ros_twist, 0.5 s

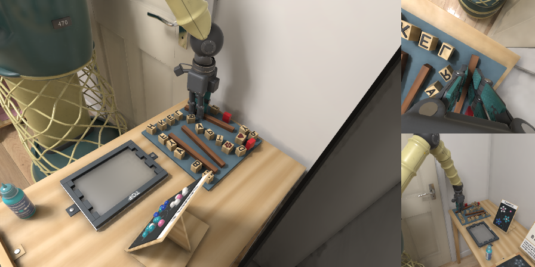R 670 125 31, 0 0 -100, -11 99 0, 13. Camera 1003 -379 536, -37 60 -71, 79 61 10

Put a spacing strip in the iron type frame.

twist: {linear: {x: -0.001, y: -0.012, z: 0.072}, angular: {x: 0.00, y: 0.00, z: 0.05}}
gripper: {position: 0.008}
